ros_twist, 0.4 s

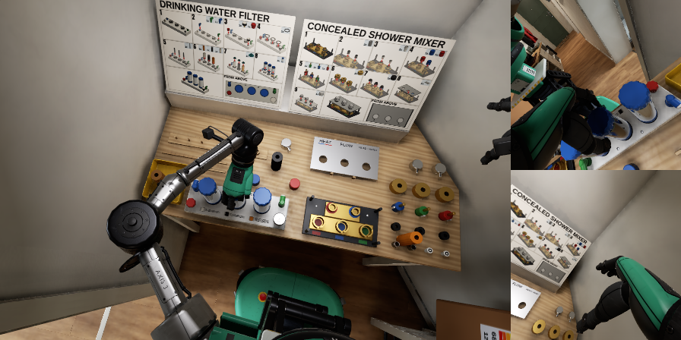R 585 -208 465, 21 0 -98, 98 0 21, 96, tips 15 -12 123, 21 106 124, 4 106 125, -13 107 122, -28 104 102. L 400 316 174, 0 0 -100, 100 -4 0, 66, tips 15 -6 124, 24 -87 126, 6 -88 126, -10 -41 66, -21 -39 60. Base. Camera 204 191 1023, 30 9 -95, 25 -97 -1

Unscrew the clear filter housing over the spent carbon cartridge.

right_twist: {linear: {x: 0.000, y: 0.000, z: 0.000}, angular: {x: 0.00, y: 0.00, z: 0.00}}
right_gripper: {position: 0.096}
right_thumb: {thumb_x: 0.000, thumb_y: 0.000, thumb_z: 0.000}
right_index: {index_x: 0.000, index_y: 0.000, index_z: 0.000}
right_middle: {middle_x: 0.000, middle_y: 0.000, middle_z: 0.000}
right_ring: {ring_x: 0.000, ring_y: 0.000, ring_z: 0.000}
right_little: {little_x: 0.000, little_y: 0.000, little_z: 0.000}
left_twist: {linear: {x: -0.001, y: 0.001, z: -0.001}, angular: {x: 0.00, y: 0.00, z: 0.35}}
left_gripper: {position: 0.035}
left_thumb: {thumb_x: 0.001, thumb_y: -0.039, thumb_z: -0.002}
left_index: {index_x: -0.001, index_y: 0.030, index_z: -0.001}
left_middle: {middle_x: 0.000, middle_y: 0.030, middle_z: 0.000}
left_ring: {ring_x: 0.000, ring_y: 0.000, ring_z: 0.000}
left_little: {little_x: 0.000, little_y: 0.000, little_z: 0.000}
cmd_vel: {linear: {x: 0.000, y: 0.000}, angular: {z: 0.000}}
